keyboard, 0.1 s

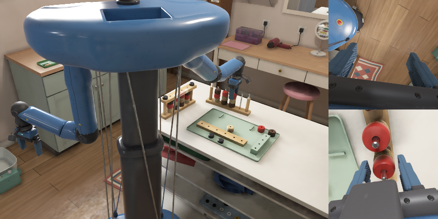R 448 871 1617, 0 100 0, 58 0 82, 54. L -624 904 1103, 0 100 0, -90 0 43, 94. Base. Camera 1768, 1 52 86, 100 -2 0

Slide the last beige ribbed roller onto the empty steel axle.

R> r7
